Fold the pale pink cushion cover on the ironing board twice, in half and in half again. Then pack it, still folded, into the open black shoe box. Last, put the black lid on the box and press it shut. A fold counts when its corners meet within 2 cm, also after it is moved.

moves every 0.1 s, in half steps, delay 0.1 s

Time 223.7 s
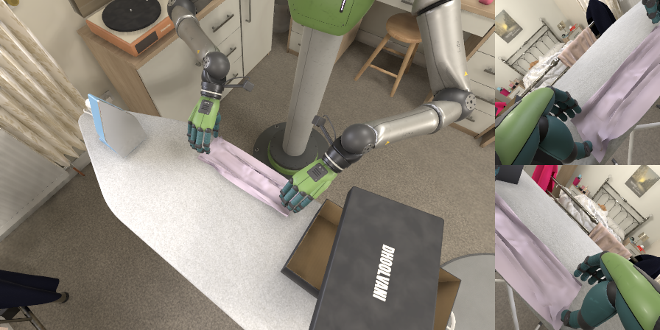C562 R472664362493597476469475408058t515509624i521582626m504583625r487583622l472586609e445631473 L532667320480597485580525555049t515485625i521421625m504421625r487421622l472418609e639637373

R532506478483500507500t500501500e519522490 L474508514490498515500
R518518488488500504500e512516496 L484518509
R504524495 L495522503497500504500
R500518500 L498516501
L500506500
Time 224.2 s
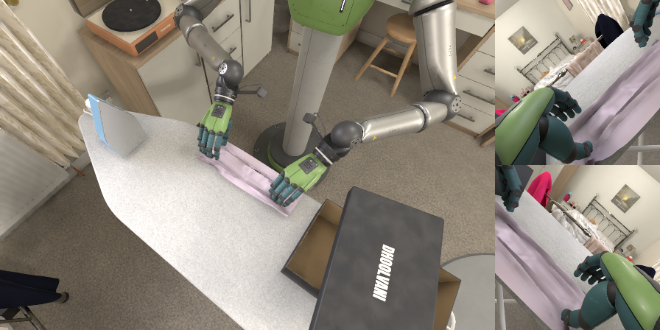C562 R478666357488593464470462412057t515510624i521582626m504583625r487583622l472586609e449636471 L525668323470593478576537554049t515485625i521421625m504421625r487421622l472418609e637644378

hold
R500500500
hold
R500502500 L500502500
hold
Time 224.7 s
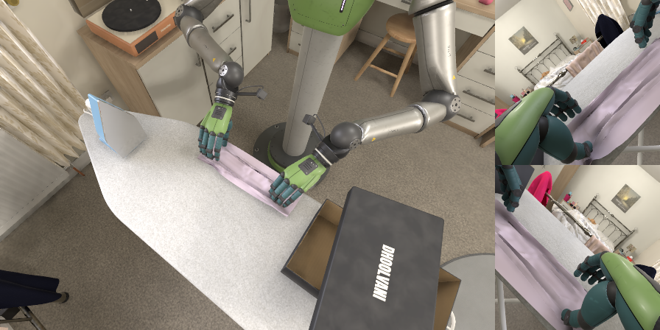C562 R479667358488593464471462412057t515510624i521582626m504583625r487583622l472586609e449637471 L525670323469593478575538554049t515485625i521421625m504421625r487421622l472418609e637644378

R500502500 L500502500
L500502500
R500502500
L500502500
R500502500
